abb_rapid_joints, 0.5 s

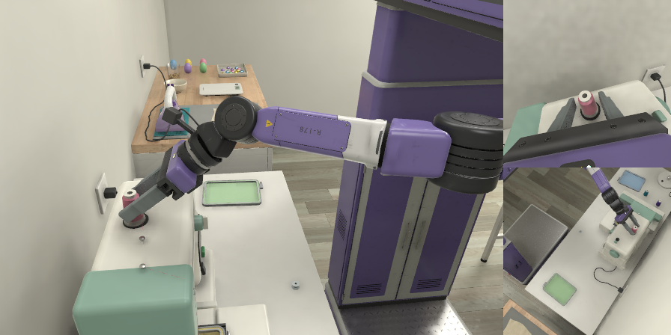R joints 70 96 95 50 113 45 -40, 260 -890 1119, -4 -79 -62, -100 5 0, 52. Torso joints 425. Camera 866 -735 1537, -86 10 -50, 11 99 0
MoveAbsJ [70.0,95.5,94.9,50.0,113.0,45.2,-39.8], vmax, fine, tool0;
g_MoveTo 52.0;
Set_torso [424.5];

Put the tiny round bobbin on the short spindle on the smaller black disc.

MoveAbsJ [58.1,101.1,96.1,76.4,118.7,49.7,-56.2], vmax, fine, tool0;
